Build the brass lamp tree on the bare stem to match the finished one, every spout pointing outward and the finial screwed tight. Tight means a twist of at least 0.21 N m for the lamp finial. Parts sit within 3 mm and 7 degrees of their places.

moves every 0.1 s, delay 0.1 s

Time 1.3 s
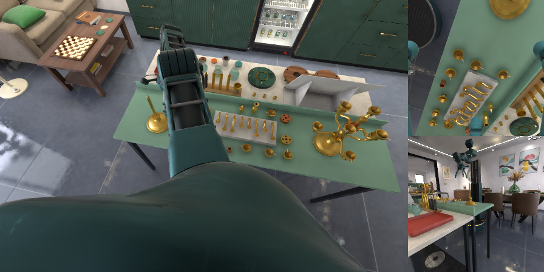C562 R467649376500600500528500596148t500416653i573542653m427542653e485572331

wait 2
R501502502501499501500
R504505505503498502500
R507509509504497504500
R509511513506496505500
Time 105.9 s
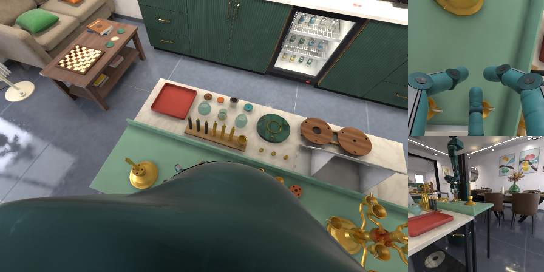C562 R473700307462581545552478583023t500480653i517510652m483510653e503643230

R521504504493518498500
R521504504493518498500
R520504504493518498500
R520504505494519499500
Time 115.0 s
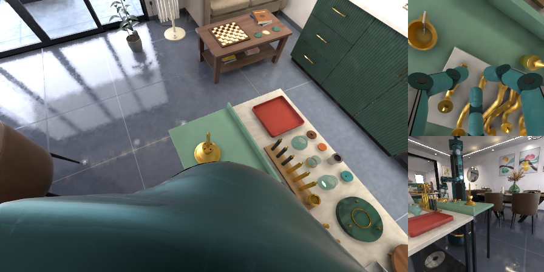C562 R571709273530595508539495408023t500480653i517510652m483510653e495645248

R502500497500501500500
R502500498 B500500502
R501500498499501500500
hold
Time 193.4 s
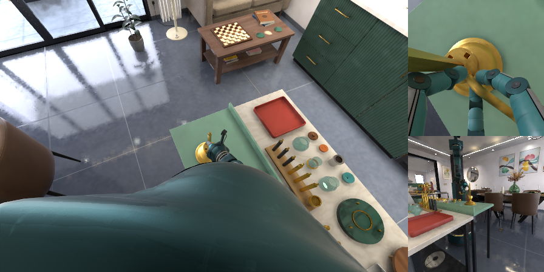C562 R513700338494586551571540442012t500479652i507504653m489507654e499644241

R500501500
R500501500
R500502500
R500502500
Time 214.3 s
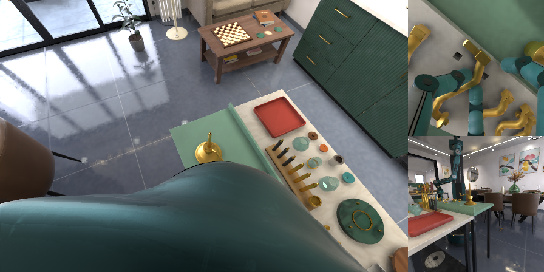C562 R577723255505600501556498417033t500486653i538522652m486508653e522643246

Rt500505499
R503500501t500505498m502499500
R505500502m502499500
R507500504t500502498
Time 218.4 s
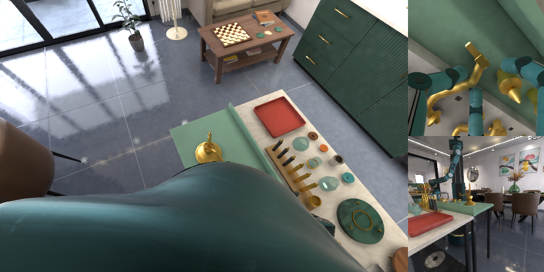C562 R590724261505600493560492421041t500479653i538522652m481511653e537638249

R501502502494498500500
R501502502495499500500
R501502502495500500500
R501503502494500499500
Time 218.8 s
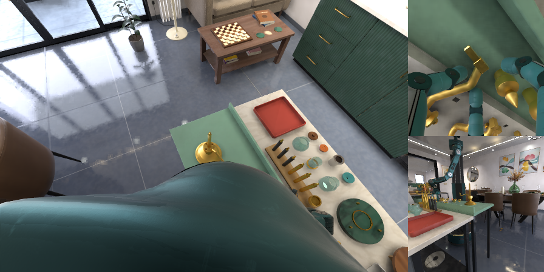C562 R591724261505599484562484423041t500479653i538522652m481511653e539637252

R500505503494499499500
R499505503494500499500
R499505503495500500500
R499505503496500500500m500500499
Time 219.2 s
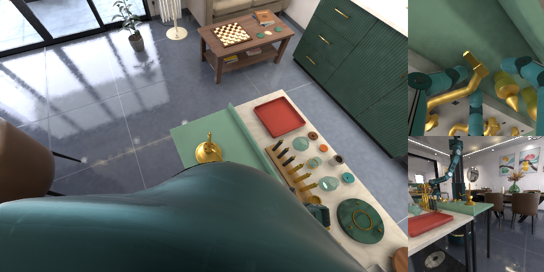C562 R591726262507597477562478425041t500479653i538522652m481511653e539637253

R499504503
R499503502498500499500
hold
hold
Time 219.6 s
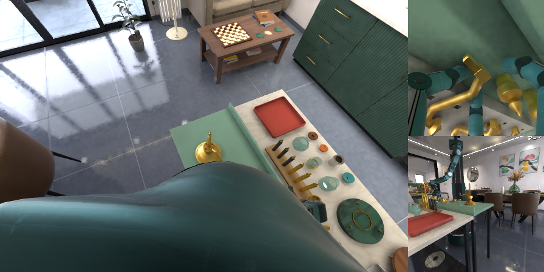C562 R590728263507596473562475426041t500479653i538522652m481511652e540636255

hold
Rt500504501m503498501
hold
Rt500504501
Rt500504500m503498500
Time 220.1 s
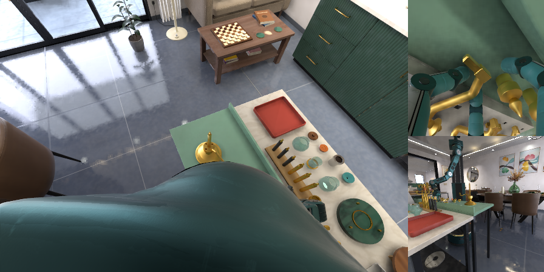C562 R590728263507596473562475426038t500482654i538522652m483510653e540636255

Rt500505500m503498500
Rt500506499m503498500
Rt500506499m503498500
Rm503498500
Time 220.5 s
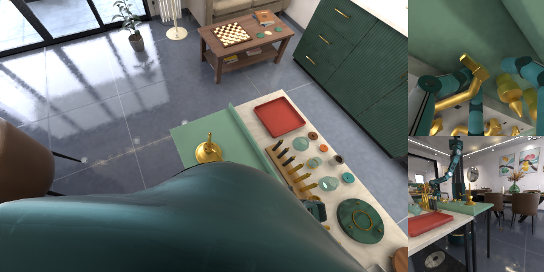C562 R590728263507596473562475426032t500488653i538522652m485508654e540636255

Rt500504499m503498500
Rt500505498m503498500
Rt500506497
Rt500505497m504498500
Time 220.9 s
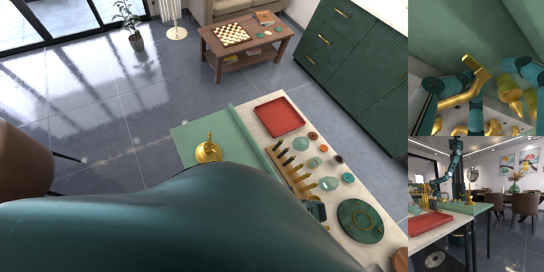C562 R590728263507596473562475426028t500492652i538522652m487507654e540636255

Rm504498499
R500499500501500501500t500499500
R500499500502501501500
R500499500503502500500
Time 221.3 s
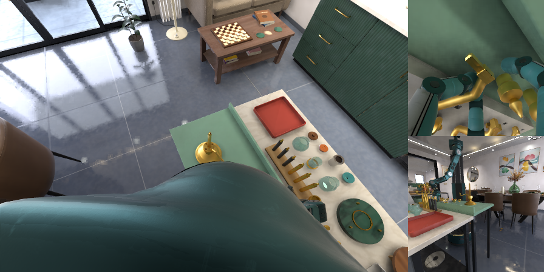C562 R590728263507596474562476426025t500494651i538522652m490506654e540636255

R500498499503502500500t500497502
R500498499503502501500m502499499
R499497499504502501500t500497502m503499499
R500497499505502501500
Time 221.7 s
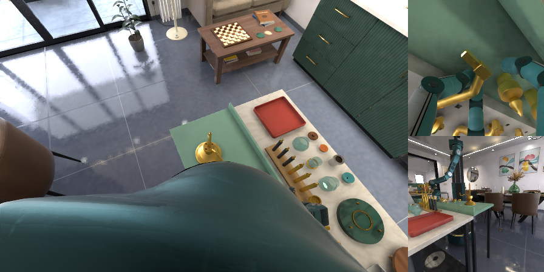C562 R590727263505597478560480423026t500491653i538522652m491505654e540636254

R500498498505503501500t500500501
R500498499505503501500t500503499m502499499
R500497499505503501500t500505497m503498499
R500497499505503501500t500506496
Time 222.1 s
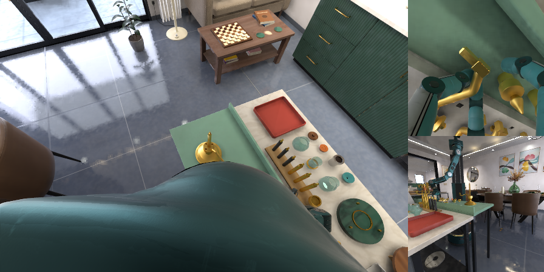C562 R590726263503599485557486419025t500490654i538522652m492505653e540636252

R500497499505502501500t500505496
R500498500505502501500t500503498
R501498499505503500500t500501500
R500498499505503500500t500499501
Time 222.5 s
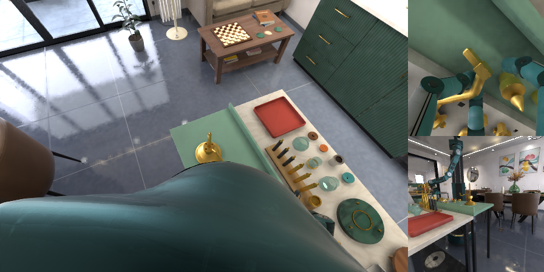C562 R590725263501600492555493417023t500492652i538522652m493504653e540636250

R500498498505503501500
R500499499505502501500
R500499499504502501500
R499499500503501501500
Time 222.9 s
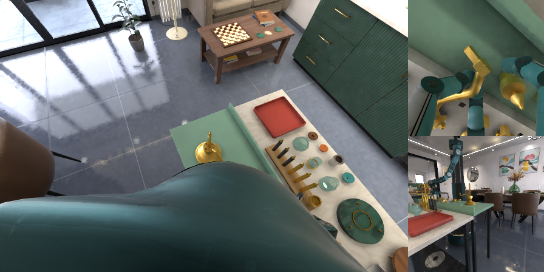C562 R590725262501600499552499414024t500491653i538522652m493504653e540636248

R499498500502501500500
R500499500501501500500t500502499
hold
Rt500503499
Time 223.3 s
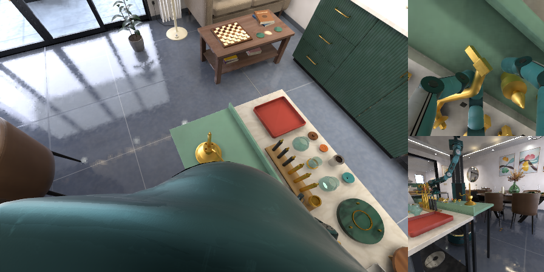C562 R590724262500600502550501414024t500491653i538522652m493504653e540636247

Rt500504499
hold
hold
R500499500502501500500t500501499
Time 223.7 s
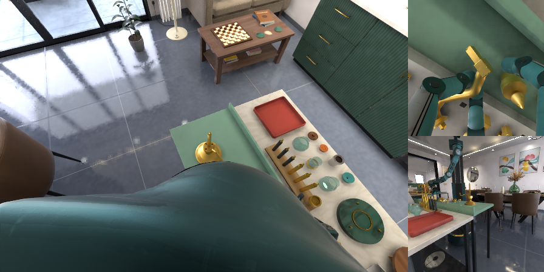C562 R590724262500600502550501413024t500492653i538522652m493504654e540636247

R500498499503501500500t500500499
R500498499503501501500
R500498499503502501500
R500498499504503501500
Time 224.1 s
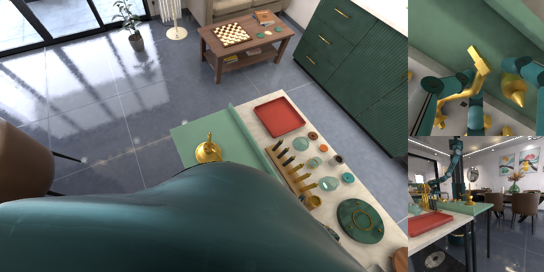C562 R590724262499600505549505413024t500491653i538522652m493504653e541636247

R500498499505503500500t500502499
R500498499505503501500t500503499
R499497499506503501500
R500497498506502501500t500504499
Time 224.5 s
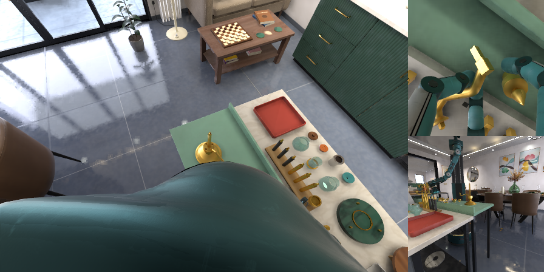C562 R590723262499599512545512411024t500491653i538522652m493504653e541636245

R500497499506502501500t500503500
R500498499505503501500t500502500
R500498499505503501500t500500499
R500498498505503501500t500500499
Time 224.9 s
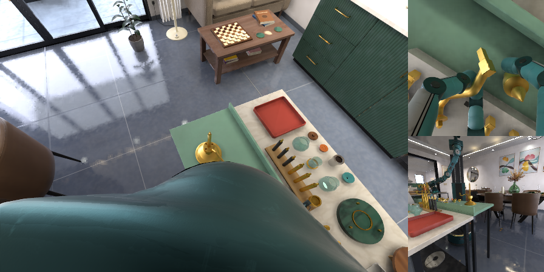C562 R590722262498598520541519411024t500492653i538522652m493504654e542635243

R500497498506503501500
R500498499505503501500t500501499
R500498499505503500500t500502498
R499498499504501499500t500503498
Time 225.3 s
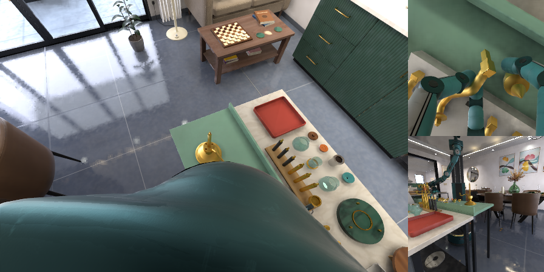C562 R590721261498596528537526411024t500491653i538522652m493504654e544634241

R499498500503500498500t500504498
R499499500501498496500t500504499
R499500500499497494500t500504500
R499500499499496493500t500500501
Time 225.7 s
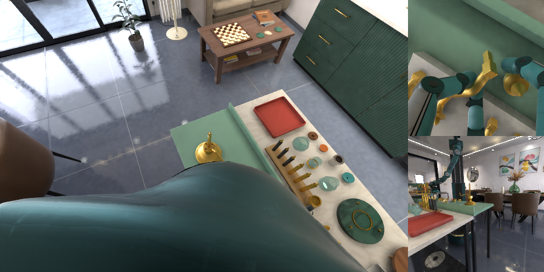C562 R590721261501595531540528412023t500492652i538522652m493504654e542635240

R498499500499496493500
R499499500499496493500
R498499500498495492500
R499500499498495492500
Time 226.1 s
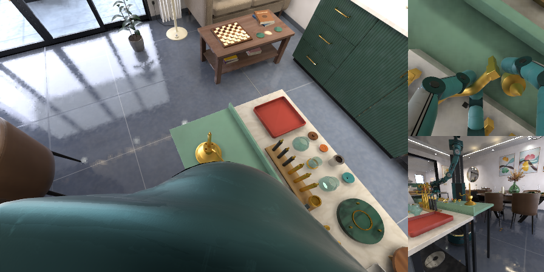C562 R590721261510595530547522415024t500491653i538522652m493504654e537638241

R498500500499495492500
R499500500499495492500
R498499499499495492500
R499499499498496492500
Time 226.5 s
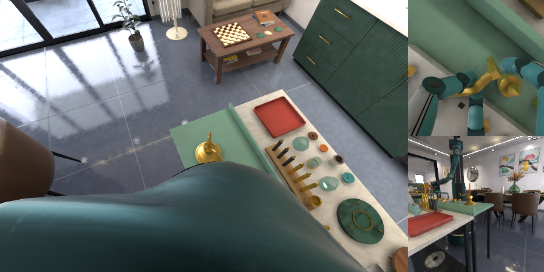C562 R589721261518594529555514418024t500491653i538522652m493504654e531640242

R499499500498496492500
R499500500499495492500
R499500500499495492500
R499499499499496492500
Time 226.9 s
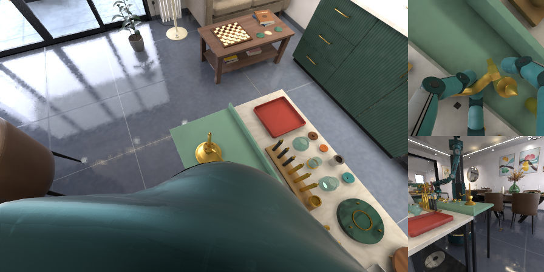C562 R589720261527592529562506422024t500491653i538522652m493504654e526642243

R498499500498496492500
R498499500498495492500
R498499500498495492500t500501498
R499500499499495493500
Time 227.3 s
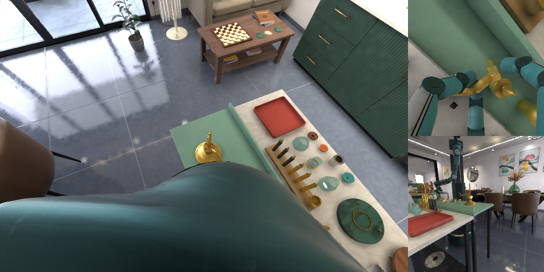C562 R589720261536589529567497426024t500491653i538522652m492504654e521643244

R499500499499495493500t500501498
R499500500499496492500
R498500500499496492500
R499499499498495492500t500502500
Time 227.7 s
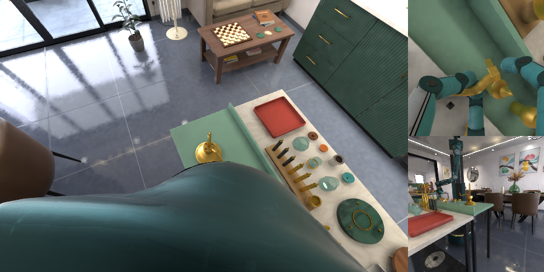C562 R589720261544585530571488430024t500491651i538522652m492504654e517644245

R499499499498495492500
R499499499499496492500
R498499500499496492500
R498499500499496493500
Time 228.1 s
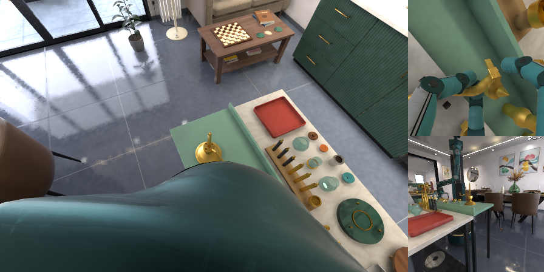C562 R589720260551580531573479436024t500492652i538522652m492505654e514644246

R499500499498496493500
R499500499499496494500
R499500499499497495500
R500499499499498496500
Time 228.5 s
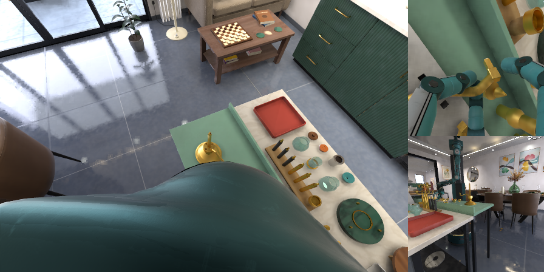C562 R588719260556576533575471440024t500492652i538522652m492505654e510645246

R500500499499498496500
R500500500499497496500
R499500500499497496500
Rt500500501
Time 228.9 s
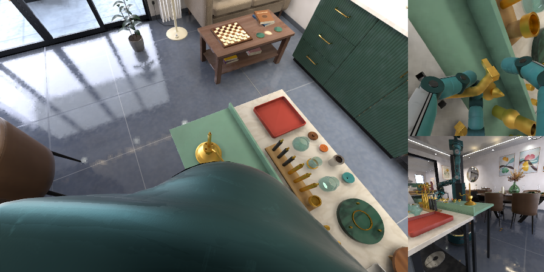C562 R588719260559573534575466443024t500492652i538522652m492505654e509645247

R500500499500500499500
hold
R500500500
Rt500501499
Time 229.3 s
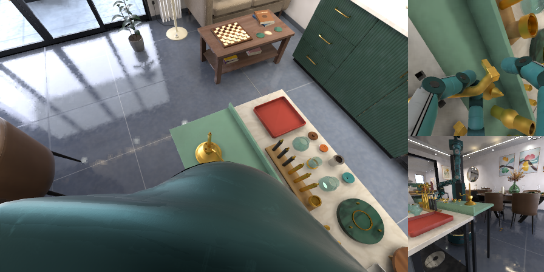C562 R588719260560572534575464444024t500491653i538522652m492505654e509645247

Rt500501498
hold
R500500500500501500500
R500500500501502500500t500500501
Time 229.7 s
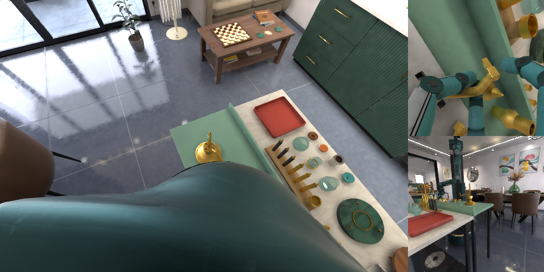C562 R588719260560572534575464444024t500491652i538522652m492504654e509645247

R499500501501503500500
R499500501501504500500
R499500501501504500500
R499500501502505500500
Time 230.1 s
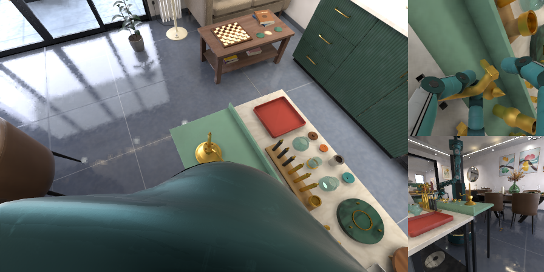C562 R588719260562572532572465440024t500491653i538522652m492504654e507645247

R499500501502506500500
R499500501502506500500
R499500501502506500500
R498501500502507500500
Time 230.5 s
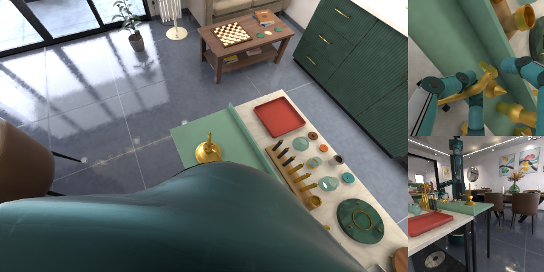C562 R588720260564571529566467432024t500491653i538522652m493504654e505645248

R498501500502507500500
R498500501502506500500
R499500501502506499500
R499501501502506499500
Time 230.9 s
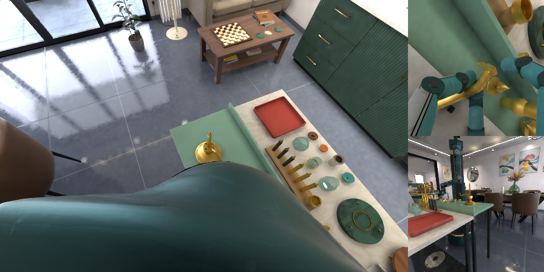C562 R587720260567570525560469426024t500491653i538522652m493504654e503645248

R499501501502506500500
R498500501501505500500
R499499500501505500500
R499500500501504500500
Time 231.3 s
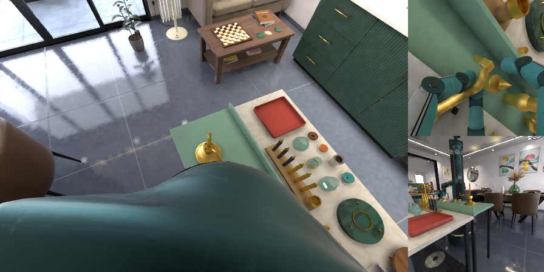C562 R587720261569570521554471421024t500491653i538522652m493504654e500645249

R499500500501503500500
R499500500501502500500t500501499
R500500500
hold
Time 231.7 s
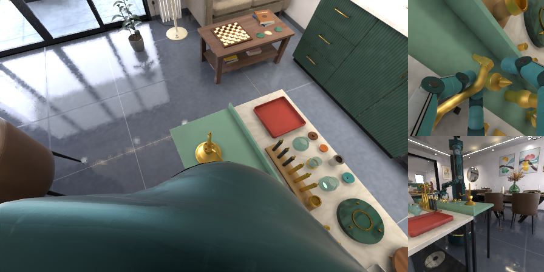C562 R587720261569569519551472418024t500491653i538522652m493504653e499645249

hold
hold
hold
R500500500499501499500
R500500500498501499500
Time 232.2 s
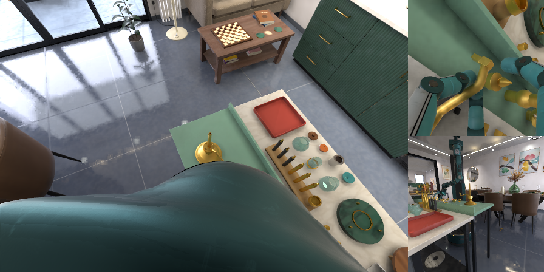C562 R587720261570569519550472418024t500491653i538522652m493504653e499645249

R499500501497501498500t500501500
R499499501497501498500
R499499501496501498500
R500500500495501497500
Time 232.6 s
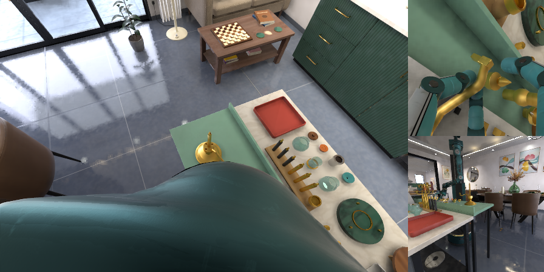C562 R587720261572568515548467419024t500491653i538522652m493504653e497645250

R499500501495501497500
R499500501495501496500
R499500502494501496500
R499500501494501496500
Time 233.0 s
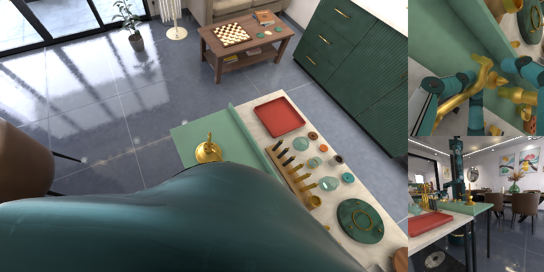C562 R587720261575565509545459421024t500491653i538522652m493504653e494644250

R499500501495501497500
R499500501495502497500
R499500501494502497500
R499500501494501496500
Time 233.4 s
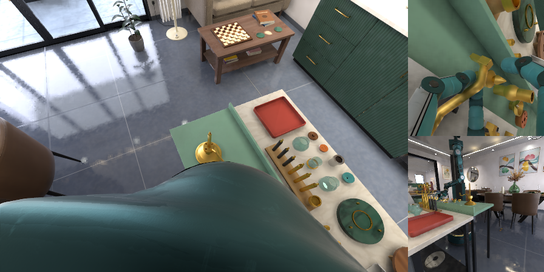C562 R587720261578562502541451424024t500491653i538522652m493504653e491644249

R499500501495501496500
R499500501496501497500
R499500501496501498500
R500499501497501498500
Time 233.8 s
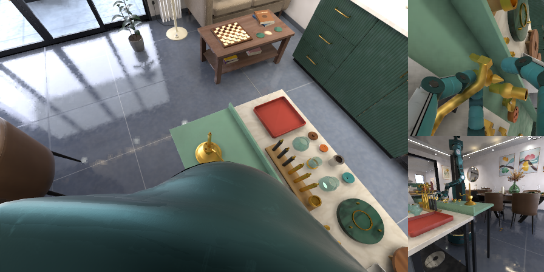C562 R586720261581559497538443427024t500491653i538522652m493504653e489644248

R500499501497500498500
hold
R500500500499500499500
hold
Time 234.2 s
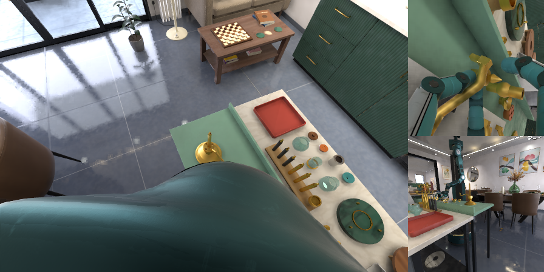C562 R586720262582557494536440429024t500491653i538522652m493504653e488644247

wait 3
Ri497498501m500500499
hold
Ri496498501
Ri496497500
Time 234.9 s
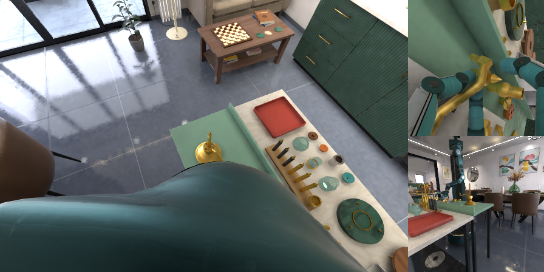C562 R586720262582556494536440429023t500491653i536521653m492504653e488644247

Rt500501499i495497500
Ri495497500
Rt500502499i495497500
Rt500502499i495497500
